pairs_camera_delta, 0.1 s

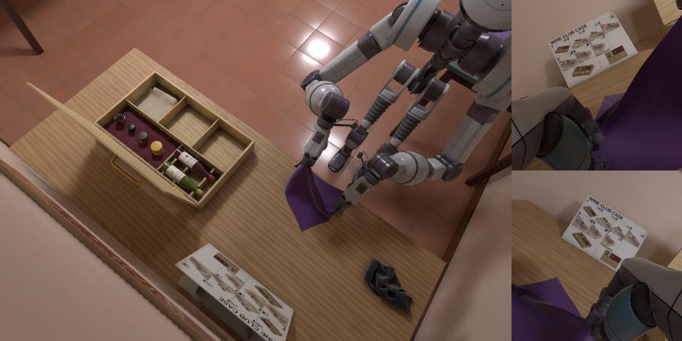R 220 -33 1348, -10 51 85, -56 68 -48, 0, tips 20 49 153, 30 57 153, 6 63 154. L 361 141 1449, -33 47 82, 56 -60 57, 19, tips 23 -38 153, 30 -78 154, 6 -78 154. Base. Camera 2197, 8 -40 -91

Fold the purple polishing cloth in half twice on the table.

R: position x=+12 y=-4 z=+3 rotation rx=-0.6 ry=-0.3 rz=+0.5 thumb thumb_x=+3 thumb_y=+11 thumb_z=-4 index index_x=+0 index_y=-5 index_z=-2 middle middle_x=+0 middle_y=-3 middle_z=-1 | L: position x=+11 y=+0 z=+4 rotation rx=+0.0 ry=+0.1 rz=-0.1 grip=+5 thumb thumb_x=-3 thumb_y=+5 thumb_z=+1 index index_x=+0 index_y=+0 index_z=+0 middle middle_x=+0 middle_y=+0 middle_z=+0 | base forward=+0 left=+0 turn_left=+0.0
